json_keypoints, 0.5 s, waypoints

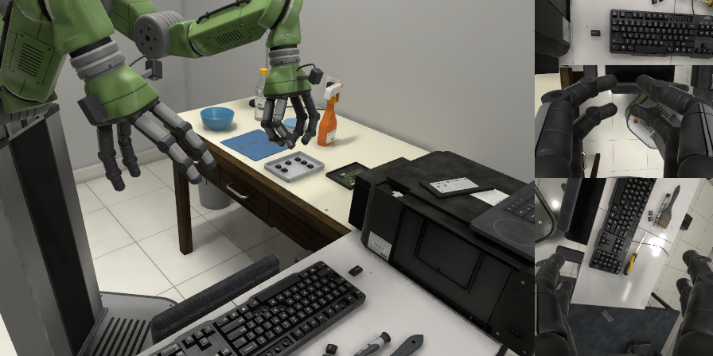R 353 -320 1097, 39 0 -92, 86 -35 37, 126, tips 18 -74 147, 18 74 147, -18 74 147, -18 -74 147. L 536 -52 1037, 18 -26 -95, -72 -69 5, 20, tips 18 21 143, 18 -15 142, -18 -15 142, -18 15 142. Camera 531 -804 1381, -5 86 -50, 100 8 4
{"right": {"points": [305.7, -319.6, 1207.2, 290.0, -294.1, 1069.9, 415.8, -345.3, 1123.7], "thumb": [18.4, -73.8, 146.7], "index": [18.4, 73.7, 146.7], "middle": [-18.4, 73.7, 146.7], "ring": [-18.4, -73.7, 146.7]}, "left": {"points": [514.6, -20.2, 1150.7, 521.9, -65.7, 1038.1, 551.0, -38.1, 1036.0], "thumb": [18.4, 20.9, 143.3], "index": [18.4, -15.3, 141.8], "middle": [-18.4, -15.3, 141.8], "ring": [-18.4, 15.3, 141.8]}}

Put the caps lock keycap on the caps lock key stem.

{"right": {"points": [306.8, -319.5, 1206.6, 290.9, -294.0, 1069.4, 416.8, -345.2, 1123.1]}, "left": {"points": [515.1, -19.5, 1148.8, 511.7, -74.7, 1036.9, 561.5, -27.4, 1033.2], "thumb": [18.4, 34.8, 146.8], "index": [18.4, -34.4, 146.9], "middle": [-18.4, -34.5, 147.2], "ring": [-18.4, 34.5, 147.2]}}
